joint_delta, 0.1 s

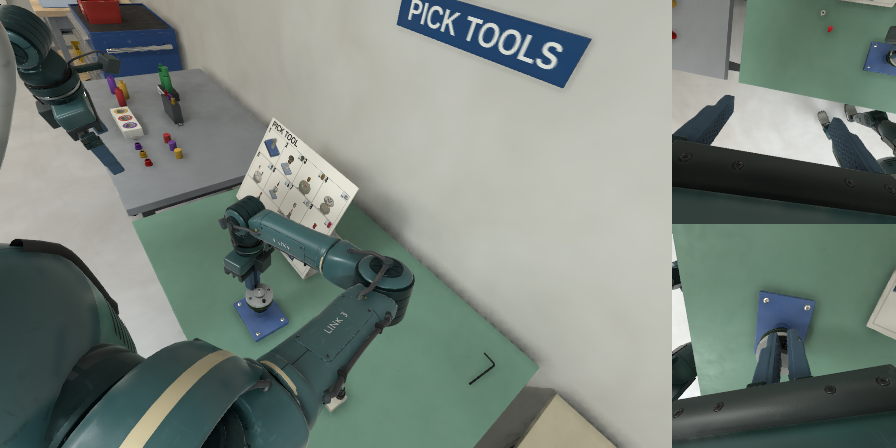R joints 77 20 -94 96 -103 83 -5, 424 -32 103, -1 0 -100, 99 -13 -1, 10. L joints 117 63 -88 122 98 -97 -155, 404 254 379, 30 2 -95, -54 -82 -19, 110. Torso joints 496. Base. Camera 29 -320 747, 71 20 -68, 37 -92 11

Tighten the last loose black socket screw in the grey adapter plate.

R503503497501504494558490 L500499500499500500500500 B500500500
